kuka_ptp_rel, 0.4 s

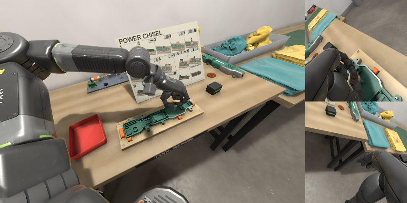R joints 134 87 -67 125 -72 100 -150, 332 -336 204, 0 0 -100, 97 26 0, 96, tips 15 -12 123, 21 106 124, 4 106 125, -13 107 122, -28 104 102. L joints -38 127 57 122 108 -40 6, 448 120 55, 0 -5 -100, -56 82 -4, 7, tips 17 -31 107, 18 -61 108, 6 -45 63, -11 -43 56, -22 -42 51. Torso joints 158. Base. Head 29 35. Camera 171 41 376, 58 39 -71, 47 -88 -10

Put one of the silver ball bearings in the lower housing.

L: PTP_REL {A1 -0.17, A2 -0.01, A3 -0.38, A4 0.29, A5 -0.59, A6 0.47, A7 0.32}
L: GRIP(0.0)
